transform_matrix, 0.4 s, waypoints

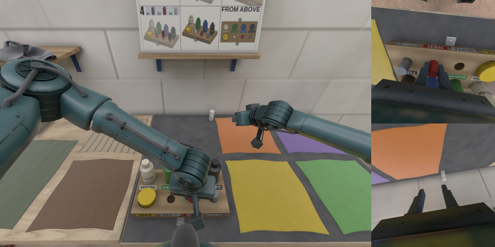R 608 -217 989, 76 10 -64, -14 99 0, 42. L 348 -21 893, 20 -3 -98, 14 99 0, 23. Base. Head 0 39. Camera 115 0 1366, 78 0 -63, 0 -100 0
right matrix: -0.636 -0.138 0.759 0.608 -0.090 0.990 0.105 -0.217 -0.766 -0.002 -0.643 0.989; gripper: 0.042
left matrix: -0.969 0.139 0.202 0.348 0.136 0.990 -0.031 -0.021 -0.204 -0.003 -0.979 0.893; gripper: 0.023
base: 0.000 0.000 0.000
head: -0.001 0.681

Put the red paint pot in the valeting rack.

right matrix: -0.636 -0.138 0.759 0.608 -0.090 0.990 0.105 -0.218 -0.766 -0.002 -0.643 0.989
left matrix: -0.969 0.139 0.202 0.348 0.136 0.990 -0.031 -0.021 -0.204 -0.003 -0.979 0.892; gripper: 0.041
